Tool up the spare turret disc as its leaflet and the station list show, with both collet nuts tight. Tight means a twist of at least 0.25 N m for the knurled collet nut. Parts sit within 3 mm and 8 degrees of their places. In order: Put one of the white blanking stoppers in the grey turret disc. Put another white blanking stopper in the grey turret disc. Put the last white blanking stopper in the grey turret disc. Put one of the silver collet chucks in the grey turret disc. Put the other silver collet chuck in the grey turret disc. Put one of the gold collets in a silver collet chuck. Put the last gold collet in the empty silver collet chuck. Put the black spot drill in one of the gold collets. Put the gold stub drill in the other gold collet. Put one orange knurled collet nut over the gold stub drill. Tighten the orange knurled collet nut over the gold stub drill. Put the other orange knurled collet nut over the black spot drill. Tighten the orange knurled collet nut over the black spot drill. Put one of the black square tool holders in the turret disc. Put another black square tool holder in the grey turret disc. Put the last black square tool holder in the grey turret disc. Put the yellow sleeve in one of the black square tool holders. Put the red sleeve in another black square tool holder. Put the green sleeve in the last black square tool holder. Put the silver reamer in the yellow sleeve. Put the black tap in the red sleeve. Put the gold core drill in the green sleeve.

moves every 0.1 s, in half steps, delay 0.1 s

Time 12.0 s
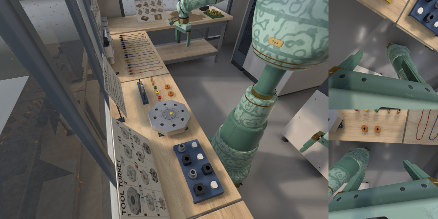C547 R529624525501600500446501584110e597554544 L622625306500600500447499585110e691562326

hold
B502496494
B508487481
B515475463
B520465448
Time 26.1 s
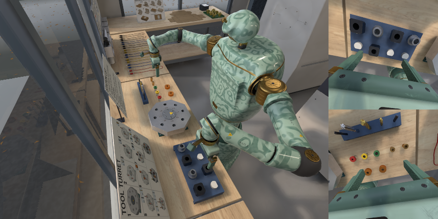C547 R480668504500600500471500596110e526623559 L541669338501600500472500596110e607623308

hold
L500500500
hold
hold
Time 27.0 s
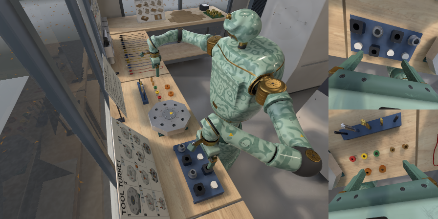C547 R480669505500600500467500594090e527623560 L542669337500600500472500596093e608623308

R482524545502436502472 L539546427500500500477
R478532550500428500500 L540556421
R476534552500426500500 L539556427
R474538552502426500500 L529552445498500500500
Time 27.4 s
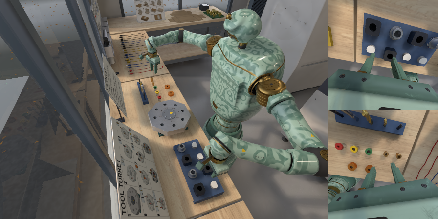C547 R476674514500600500430501571042e530625562 L549679322500600501472499596047e620623308

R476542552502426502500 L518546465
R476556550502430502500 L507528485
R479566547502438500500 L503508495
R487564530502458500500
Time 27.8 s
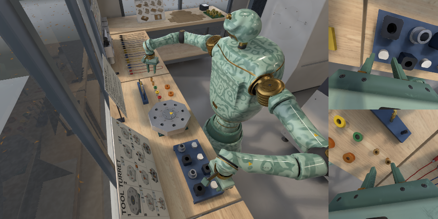C547 R470684525500600500403500526042e532629563 L553688314500600500472500596047e625623309

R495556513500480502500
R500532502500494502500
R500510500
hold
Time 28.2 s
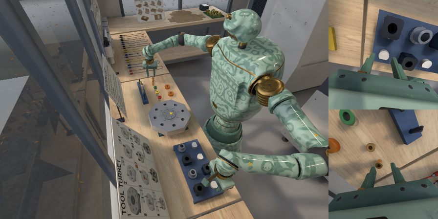C547 R469695529500600500400500506042e532633563 L553689314500600500472500596047e625623309

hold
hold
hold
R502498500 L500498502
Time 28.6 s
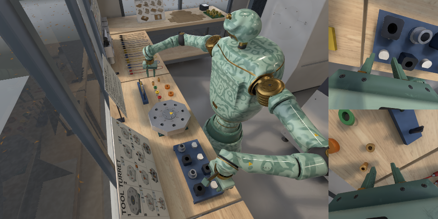C547 R469695529500600500400500506042e532633563 L553688314500600500472500596047e625623309

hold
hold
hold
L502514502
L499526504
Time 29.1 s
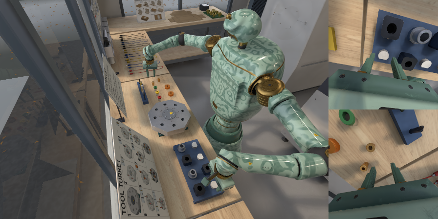C547 R469695529500600500400500506042e532633563 L553688314500600500472500596047e625623308

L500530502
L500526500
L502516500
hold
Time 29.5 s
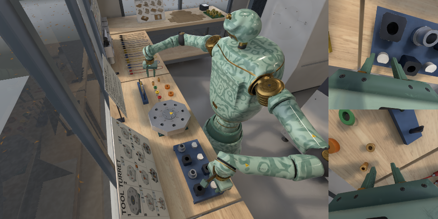C547 R469695529500600500400500506042e532633563 L553694314500600500472500596047e624624308

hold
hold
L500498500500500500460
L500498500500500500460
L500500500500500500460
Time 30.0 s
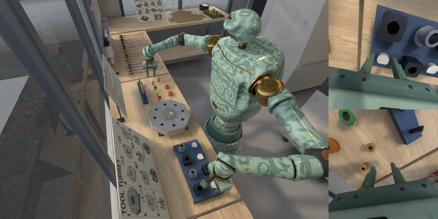C547 R469695529500600500400500506042e532633563 L553695314500600500472500596043e624624308

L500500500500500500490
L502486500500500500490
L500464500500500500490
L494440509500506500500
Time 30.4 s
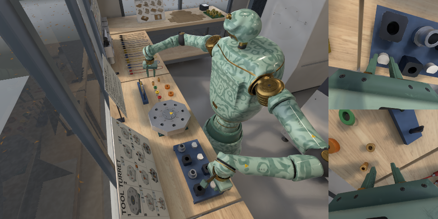C547 R469695529500600500400500506042e532633563 L553694314500600500472500596031e624624308

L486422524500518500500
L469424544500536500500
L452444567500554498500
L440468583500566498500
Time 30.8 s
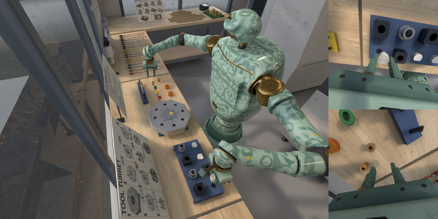C547 R469695529500600500400500506042e532633563 L550679319500600500485500599031e622623308

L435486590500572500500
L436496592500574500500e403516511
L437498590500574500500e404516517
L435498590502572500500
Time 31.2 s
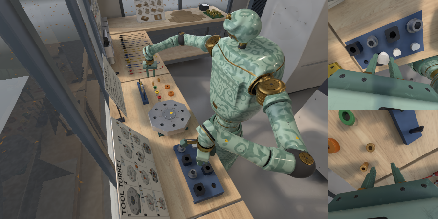C547 R469695529500600500400500506042e532633563 L537675337501600499536500593031e603627309

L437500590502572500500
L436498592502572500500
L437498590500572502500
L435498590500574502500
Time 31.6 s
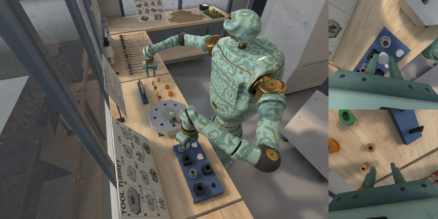C547 R469695529500600500400500506042e532633563 L523675356501600500579499562031e581631316

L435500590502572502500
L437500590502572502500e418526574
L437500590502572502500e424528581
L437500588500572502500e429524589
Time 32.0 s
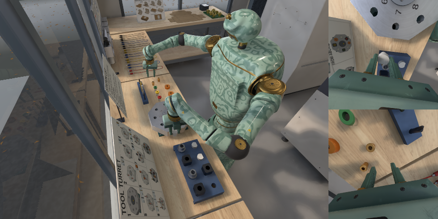C547 R469695529500600500400500506042e532633563 L509675376501600500599499512031e562635330

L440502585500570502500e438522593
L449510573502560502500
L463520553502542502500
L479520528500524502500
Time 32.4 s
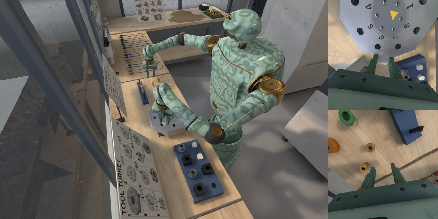C547 R469695529500600500400500506042e532633563 L496676394501600500592499462031e549640349

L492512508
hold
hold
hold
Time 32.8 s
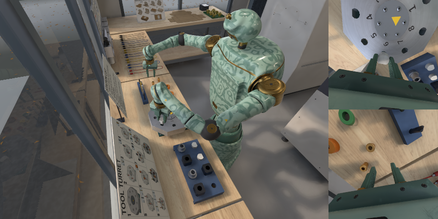C547 R469695529500600500400500506042e532633563 L493679397500600499588499452031e547643354

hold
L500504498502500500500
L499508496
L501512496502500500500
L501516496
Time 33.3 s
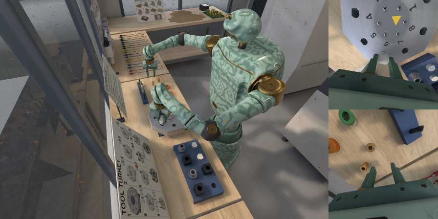C547 R469695529500600500400500506042e532633563 L493680397500600500588500452031e548644354

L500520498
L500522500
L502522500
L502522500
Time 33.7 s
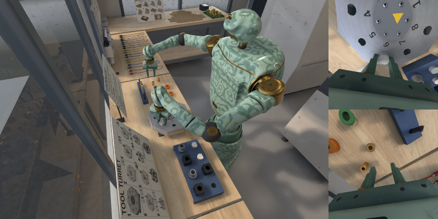C547 R469695529500600500400500506042e532633563 L493684397500600501588500452031e549647354

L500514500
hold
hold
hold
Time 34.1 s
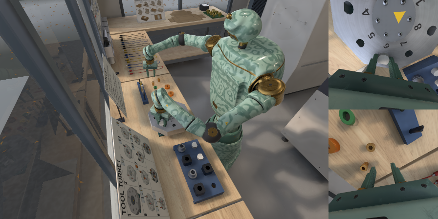C547 R469695529500600500400500506042e532633563 L493686397500600501588500452031e550649354

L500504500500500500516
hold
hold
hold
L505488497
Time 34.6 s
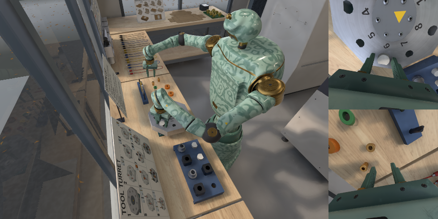C547 R469695529500600500400500506042e532633563 L493687397500600501588500452047e550649355

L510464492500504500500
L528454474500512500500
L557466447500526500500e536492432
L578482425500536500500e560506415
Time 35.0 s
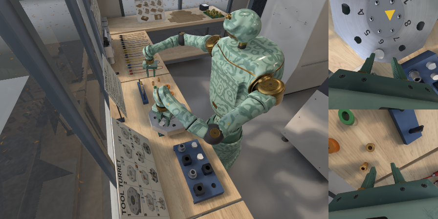C547 R469695529500600500400500506042e532633563 L497680393500600500585500447047e550645350

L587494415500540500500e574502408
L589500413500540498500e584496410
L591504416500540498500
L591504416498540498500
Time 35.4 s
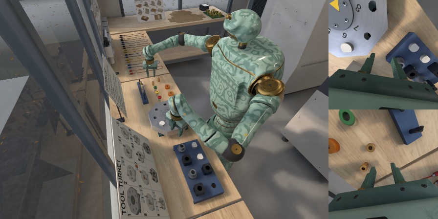C547 R469695529500600500400500506042e532633563 L515679375499600501566501425047e565646331

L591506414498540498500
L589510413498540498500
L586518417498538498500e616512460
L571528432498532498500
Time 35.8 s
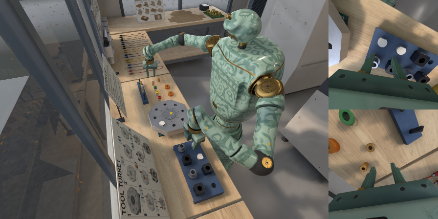C547 R469695529500600500400500506042e532633563 L534681357499600500541500409047e588647318

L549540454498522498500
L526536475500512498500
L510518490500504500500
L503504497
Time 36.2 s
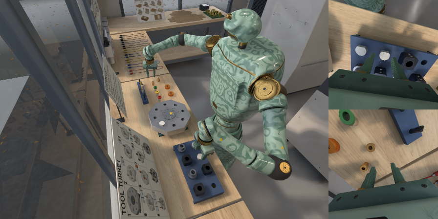C547 R469695529500600500400500506042e532633563 L542688349500600501528501404047e604651316

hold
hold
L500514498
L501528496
